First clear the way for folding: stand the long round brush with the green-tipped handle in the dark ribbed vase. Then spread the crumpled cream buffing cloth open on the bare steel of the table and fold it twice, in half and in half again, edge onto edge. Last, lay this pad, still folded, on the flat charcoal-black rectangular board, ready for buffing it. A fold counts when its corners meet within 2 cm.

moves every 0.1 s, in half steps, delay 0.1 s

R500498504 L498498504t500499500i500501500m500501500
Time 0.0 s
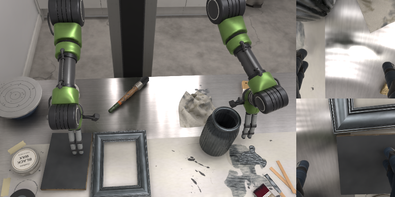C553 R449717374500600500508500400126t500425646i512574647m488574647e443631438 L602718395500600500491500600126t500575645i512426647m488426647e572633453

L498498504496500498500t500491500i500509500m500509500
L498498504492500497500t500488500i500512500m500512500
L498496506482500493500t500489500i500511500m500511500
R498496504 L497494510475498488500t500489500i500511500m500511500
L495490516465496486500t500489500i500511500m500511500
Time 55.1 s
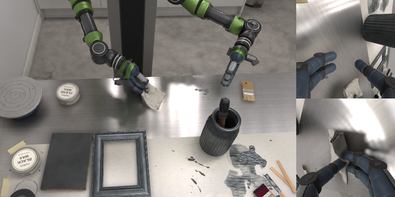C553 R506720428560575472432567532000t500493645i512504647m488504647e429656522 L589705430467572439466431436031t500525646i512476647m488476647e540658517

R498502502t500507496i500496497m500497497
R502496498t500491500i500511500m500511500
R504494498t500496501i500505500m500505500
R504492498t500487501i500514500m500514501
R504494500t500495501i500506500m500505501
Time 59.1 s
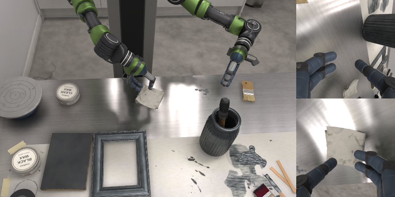C553 R507713427532595494409532528030t500476646i512523647m488523647e433658511 L589705430467572439466431436031t500525646i512476647m488476647e540658517

R491510509510516537500
R487508511506518534500
R487506509504516526500
R489506507501512518500
R494514506501506510500
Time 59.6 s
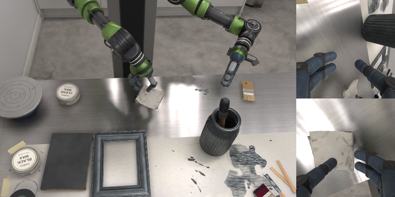C553 R505716428504600499409504541030t500476646i512523647m488523647e436658506 L589705430467572439466431436031t500525646i512476647m488476647e540658517

R496526504
R498538504
R500542502
R500536502
R500522502
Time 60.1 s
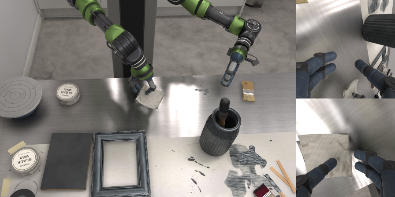C553 R505721429501600500409501542030t500476646i512523647m488523647e436658505 L589705430467572439466431436031t500525646i512476647m488476647e540658517

hold
hold
R498502504t500499500
R498502502t500505500i500495500m500495500
hold
Rt500505500i500495500m500495500
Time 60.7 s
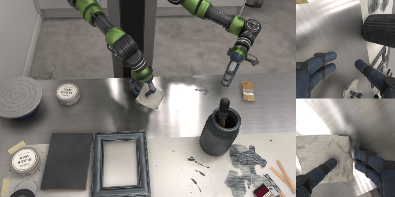C553 R505724429501600499409502542025t500478646i512521647m488521647e436658505 L589705430467572439466431436031t500525646i512476647m488476647e540658517

Rt500505500i500495500m500494500
Rt500505500i500495500m500495500
Rt500505500i500495500m500494500
Rt500505500i500495500m500494500
Rt500504500i500495500m500494500
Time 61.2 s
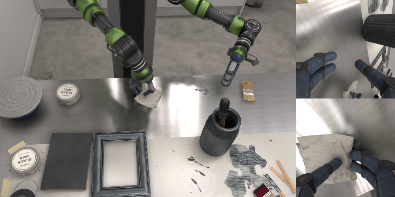C553 R505724429502600499409502542011t500486645i512514647m488514647e436658505 L589705430467572439466431436031t500525646i512476647m488476647e540658517

Rt500504501i500494500m500494500
Rt500504500i500494499m500494499
Rt500505500i500494500m500493499
Rt500505500i500494500m500493500
Rt500501500i500495500
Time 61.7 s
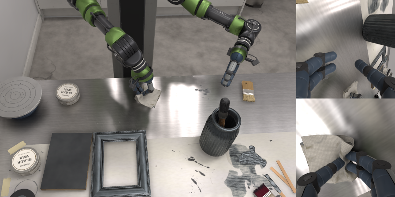C553 R505724429502600499409502542000t500491646i512508647m488507647e436658505 L589705430467572439466431436031t500525646i512476647m488476647e540658517

Ri500493499m500493499
Rt500508497i500493497m500492496
Rt500518491i500487493m500486492
Rt500526485i500481489m500480488
Rt500527484i500479488m500479488
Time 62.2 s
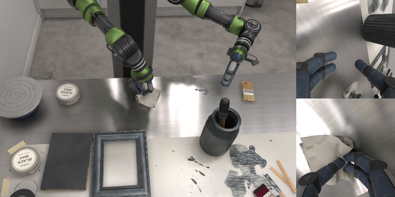C553 R505724429501600499409502542000t500492645i512505647m488504647e436658505 L589705430467572439466431436031t500525646i512476647m488476647e540658517

R500498502t500526485
R500490502
R502478500
R506460498
R508444497
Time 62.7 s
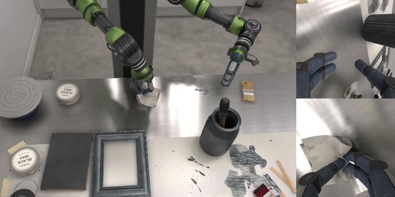C553 R505721429501600499409501542000t500492645i512505647m488504647e437658505 L589705430467572439466431436031t500525646i512476647m488476647e540658517

R512432497
R510430497
R510432497
R508444497
R506458498
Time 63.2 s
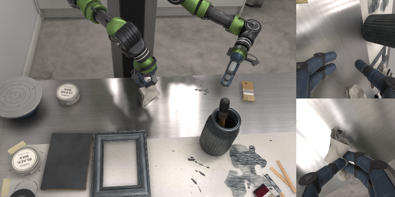C553 R508707427501600499409502542000t500492645i512505647m488504647e438658503 L589705430467572439466431436031t500525646i512476647m488476647e540658517

R502474500
hold
hold
hold
hold
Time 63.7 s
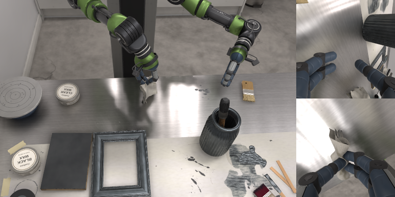C553 R508704427501600499409501542000t500492645i512505647m488504647e438658502 L589705430467572439466431436031t500525646i512476647m488476647e540658517

hold
hold
hold
hold
hold
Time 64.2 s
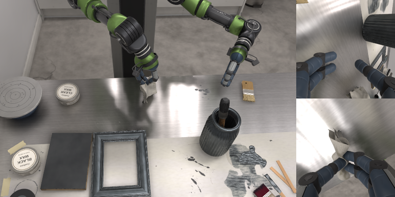C553 R508704427501600499409501542000t500492645i512505647m488504647e439658502 L589705430467572439466431436031t500525646i512476647m488476647e540658517

hold
R500498500500502500500
R499496486498504498500
R500492466496508496500
R496488434493516491500
R494484407491522489500
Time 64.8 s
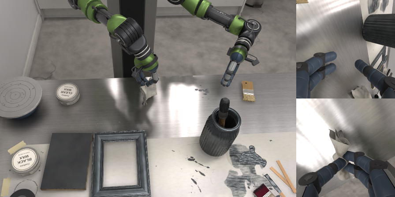C553 R509703424503600498411503545000t500492645i512505647m488504647e439658501 L589705430467572439466431436031t500525646i512476647m488476647e540658517

R484482387487528487500
R476482376487532487500
R462484373485534487500
R454486377487534489500
R442488380487534489500
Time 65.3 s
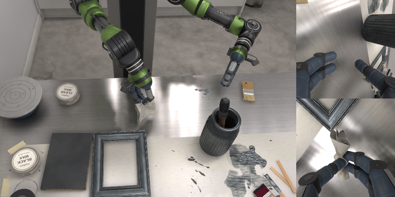C553 R505700398511599489423515562000t500492645i512505647m488504647e444657492 L589705430467572439466431436031t500525646i512476647m488476647e540658517

R434490383487534489500
R425492389487534489500
R417496394487534491500
R411496400486534493500
R404498405488534493500
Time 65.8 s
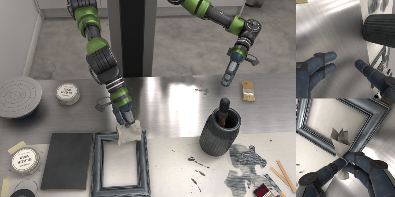C553 R490699373514596477443527578000t500493645i512505647m488504647e445656482 L589705430467572439466431436031t500525646i512476647m488476647e540658517

R398498413488534493500
R393498417488534493500
R389498424488534493500
R387498428488532495500
R382500438488532495500
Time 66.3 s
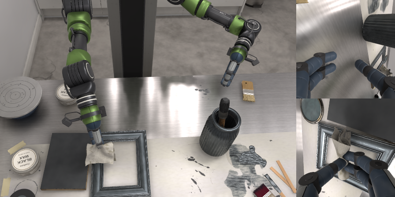C553 R465699352512593465468537587000t500493645i512505647m488504647e442653472 L589705430467572439466431436031t500525646i512476647m488476647e540658517

R383502444486530495500
R394512465484526495500
R413522484482522495500
R441538516480514497500
R465548538480508497500
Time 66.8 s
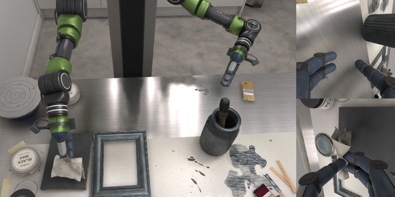C553 R444702344508588453485547587000t500493645i512505647m488504647e437653472 L589705430467572439466431436031t500525646i512476647m488476647e540658517

R482558557480502499500
R490558561482502499500
R490558563486502499500
R490554557490502499500
R491542545494500500500
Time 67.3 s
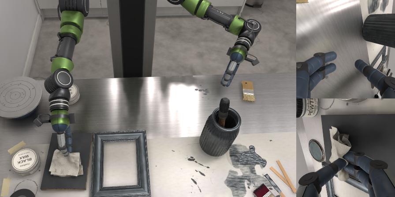C553 R441714356509582443488557581000t500493645i512505647m488504647e437657485 L589705430467572439466431436031t500525646i512476647m488476647e540658517

R494530532
R497516518
hold
hold
hold
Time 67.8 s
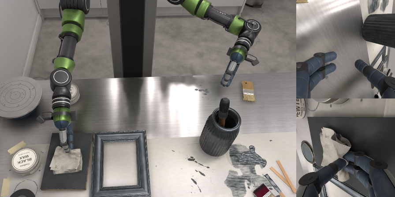C553 R440718360509581442487558580000t500493645i512505647m488504647e437657489 L589705430467572439466431436031t500525646i512476647m488476647e540658517

hold
hold
hold
R502496502
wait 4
R500498500t500522487i500482490m500482490
R500496498t500513494i500491495m500491495
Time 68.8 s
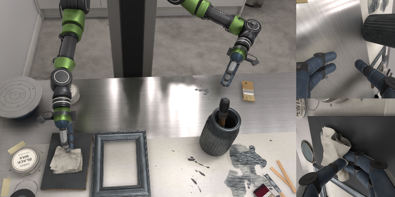C553 R441718360509581442487558580000t500493645i512505647m488504647e437657489 L589705430467572439466431436031t500525646i512476647m488476647e540658517

R500494496t500495499i500506499m500508499
R500494496t500496501i500504500m500506500
R500494496t500486501i500513500m500515500
R500494496t500493501i500507500m500507500
R500494496t500489500i500511500m500511500
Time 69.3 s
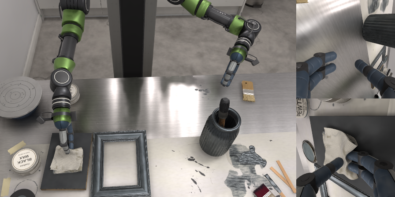C553 R441717359509581442487558580014t500483645i512515647m488515646e437657488 L589705430467572439466431436031t500525646i512476647m488476647e540658517

R500494496t500497500i500504500m500503500
R500494496t500493500i500508500m500508500
R500494498
R498494506
R497492516
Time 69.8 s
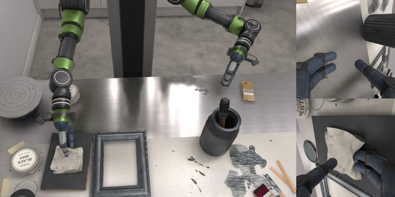C553 R441716358509581442487558580030t500476645i512523646m488523646e437657487 L589705430467572439466431436031t500525646i512476647m488476647e540658517

R494490534
R493484548
R492472562
R490456565
R490440563
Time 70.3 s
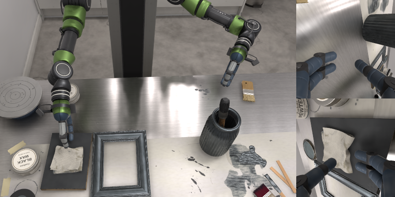C553 R439712367509581442487558580032t500475645i512524646m488524646e437658498 L589705430467572439466431436031t500525646i512476647m488476647e540658517

R490430559
R493436548
R494450536
R497472520
hold
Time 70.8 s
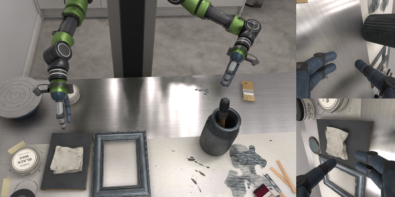C553 R438701376509581442487559580032t500475645i512524646m488524646e438658508 L589705430467572439466431436031t500525646i512476647m488476647e540658517

hold
hold
L500498502
R500496504 L500496502
Re500514502 Le498512502
Re500524502 Le496524504
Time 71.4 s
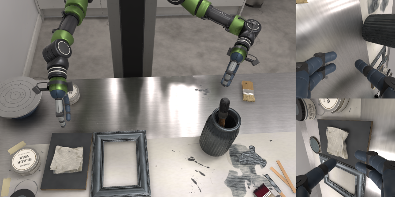C553 R438700377509581442487558580032t500475645i512524646m488524646e438658509 L589705430467572439466431436031t500525646i512476647m488476647e540658517

Re500538500 Le494536504
Re500542500 Le494542504
Re500546498 Le494544504
Re500546498 Le496546504
Re500544498 Le496542502
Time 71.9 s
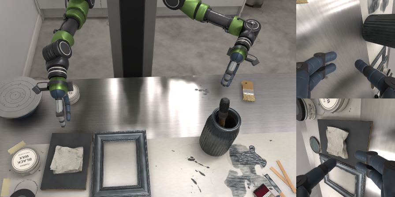C553 R438700377509581442487558580032t500475645i512524646m488524646e438665510 L589705430467572439466431436031t500525646i512476647m488476647e539665518

R500500502e500538498 Le498538502
Re500530496 L500500502e498528502
Le500518500
hold
hold
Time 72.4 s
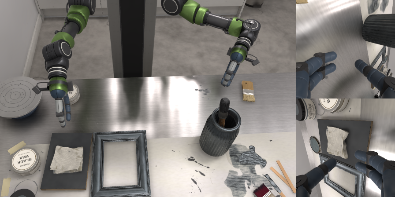C553 R438700377509581442487559580032t500475645i512524646m488524646e438673509 L589705430467572439466431436031t500525646i512476647m488476647e538673518

hold
R497500486502498502500t500496500i500503500m500503500
R496500466504494506500t500488500i500512500m500512500
R494500435507486515500t500480500i500520500m500520500
R494500411511480521500t500475500i500525500m500525500
R493502397514474527500t500473500i500527500m500527500
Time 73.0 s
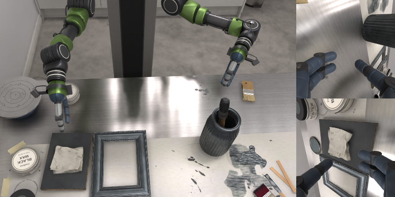C553 R437700370507583445480555581059t500461646i512538647m488538647e437673498 L589705430467572439466431436031t500525646i512476647m488476647e538673518

R493504395516470527500t500477500i500525500m500525500
R494504405518468527500t500483499
R496504418518466527500
R497506432520466525500
R498508442520464523500t500499500
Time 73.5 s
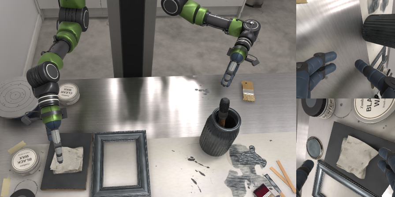C553 R436702351501590456455540580115t500433645i512566647m488566647e435669475 L589705430467572439466431436031t500525646i512476647m488476647e538673518

R499508450521464521500
R501508458519464519500
R502508468519462517500
R504510476521462515500
R505510482521460513500
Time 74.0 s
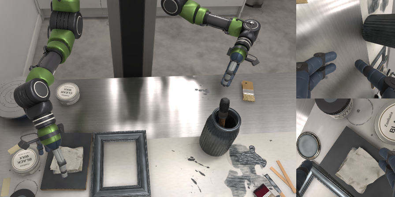C553 R436704339496595470428518567117t500432645i512566647m488566647e433658452 L589705430467572439466431436031t500525646i512476647m488476647e538673518

R507510490521460511500
R508510497520458507500
R510510505520458505500
R511510511520458503500
R511512517520458503500
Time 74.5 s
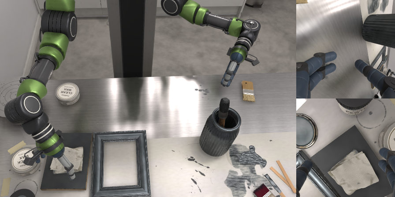C553 R438707338496599484410503543117t500432645i512566647m488566647e432648440 L589705430467572439466431436031t500525646i512476647m488476647e538673518

R514512523520458499500
R514512527518460497500
R514512529516464495500
R510512527514470495500
R507512520510480497500
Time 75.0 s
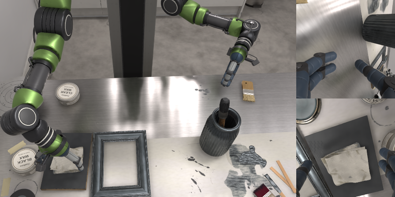C553 R441710343499600496401500514117t500432645i512566647m488566647e431640432 L589705430467572439466431436031t500525646i512476647m488476647e538673518

R503512512506488498500
R501512508
R502512504
hold
R500506502
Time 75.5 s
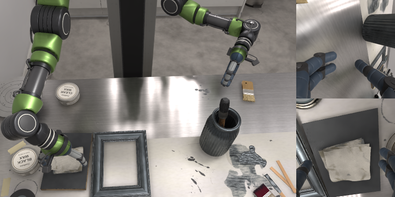C553 R442714345500600500400500507117t500432645i512566647m488566647e431637430 L589705430467572439466431436031t500525646i512476647m488476647e538673518

hold
hold
hold
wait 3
R500498506
hold
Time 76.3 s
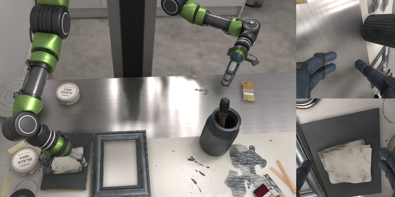C553 R441714344500600500400500507117t500432645i512566647m488566647e431637429 L589705430467572439466431436031t500525646i512476647m488476647e538673518

hold
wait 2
R500504502
R500512502500500502500
R502522502
R502526502500500504500
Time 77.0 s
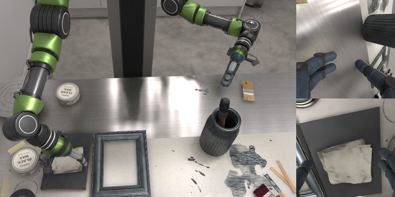C553 R441715345500600500400500507117t500432645i512566647m488566647e431637429 L589705430467572439466431436031t500525646i512476647m488476647e538673518

R502522502
R500514502
hold
hold
hold
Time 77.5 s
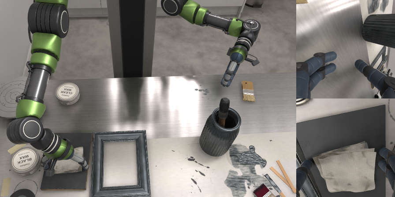C553 R442720344498600500400498507117t500432645i512566647m488566647e431633426 L589705430467572439466431436031t500525646i512476647m488476647e538673518

Rt500505500i500497500m500497500
Rt500512500i500489500m500489500
Rt500512500
Rt500501500i500499500m500499500
Rt500505500i500498500m500497500
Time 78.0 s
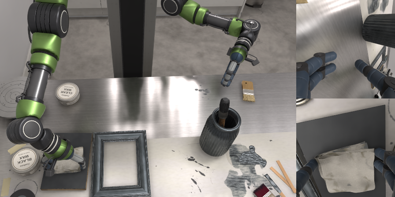C553 R441720344498600500400498507097t500443645i512557647m488557647e431633426 L589705430467572439466431436031t500525646i512476647m488476647e538673518

Rt500510501i500493501m500493501
Rt500515501i500489501m500489501
Ri500491500m500491500
Rt500508499i500492499m500492499
R500498504500496500500t500503499i500496499m500496499
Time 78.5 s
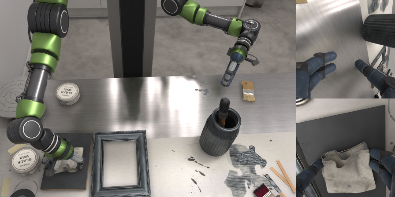C553 R442720344498600500400498507074t500456646i512547647m488547647e431633426 L589705430467572439466431436031t500525646i512476647m488476647e538673518

R500498502500494500500t500498499i500500499m500500499
R500498500500492500500t500499500i500499500m500499500
R500498500500492500500e497432462
Rt500501500e498448470
R500496506e501482490
